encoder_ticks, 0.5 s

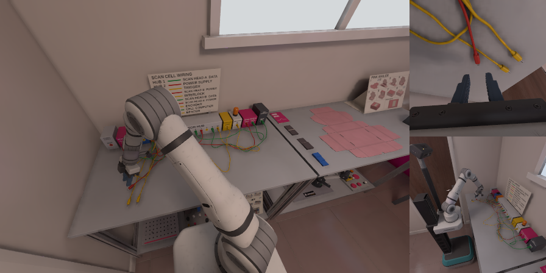R joints -38 42 100 41 43 -117, 442 425 66, -24 38 -89, -85 -53 0, 28. Torso joints 572. Base. Camera 3 132 727, 70 -16 -70, -22 -97 0
1617,2526,3188,2519,2538,722,28,572,0,0,2048

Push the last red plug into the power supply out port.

1621,2538,3180,2513,2548,697,28,572,0,0,2048
